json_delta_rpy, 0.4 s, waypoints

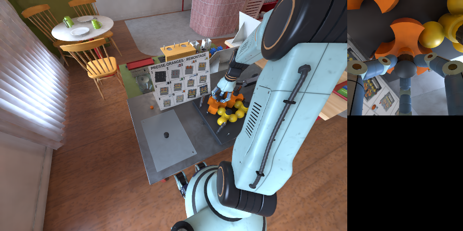R 366 -260 947, 1 1 -100, -56 83 0, 29, tips 0 -22 146, 20 12 146, -19 11 146. Base. Camera 38 183 1489, 49 -21 -85, -38 -92 0

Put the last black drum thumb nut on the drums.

{"arm": {"position": {"x": 0.0, "y": 0.0, "z": -3.2}, "grip": 0.11, "thumb": {"thumb_x": 0.0, "thumb_y": 1.5, "thumb_z": -1.0}, "index": {"index_x": -1.7, "index_y": -0.5, "index_z": -0.9}, "middle": {"middle_x": 2.0, "middle_y": -1.0, "middle_z": -1.0}}, "base": {"forward": 0.0, "left": -0.1, "turn_left": 0.0}}
